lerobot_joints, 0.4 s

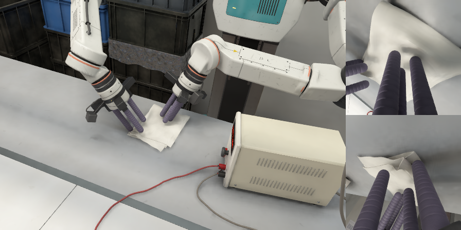R joints 77 56 87 90 -41 -81 -150, 588 -220 28, -16 51 -84, 25 -81 -54, 40. L joints 62 17 96 106 -105 -86 155, 505 -159 22, 25 -37 -90, -61 66 -44, 18. Torso joints 685. Camera 1152 67 569, -75 -24 -62, -36 93 8
{"right_j1.pos": 76.5, "right_j2.pos": 56.4, "right_j3.pos": 86.8, "right_j4.pos": 89.9, "right_j5.pos": -41.4, "right_j6.pos": -81.0, "right_j7.pos": -149.9, "right_grip.pos": 34, "left_j1.pos": 62.1, "left_j2.pos": 17.1, "left_j3.pos": 95.7, "left_j4.pos": 106.4, "left_j5.pos": -105.4, "left_j6.pos": -85.7, "left_j7.pos": 154.9, "left_grip.pos": 15, "t1.pos": 684.6}

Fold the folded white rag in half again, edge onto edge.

{"right_j1.pos": 76.3, "right_j2.pos": 56.4, "right_j3.pos": 86.8, "right_j4.pos": 89.8, "right_j5.pos": -41.4, "right_j6.pos": -81.0, "right_j7.pos": -150.1, "right_grip.pos": 35, "left_j1.pos": 61.4, "left_j2.pos": 17.9, "left_j3.pos": 96.0, "left_j4.pos": 107.9, "left_j5.pos": -105.7, "left_j6.pos": -86.4, "left_j7.pos": 155.5, "left_grip.pos": 18, "t1.pos": 683.8}
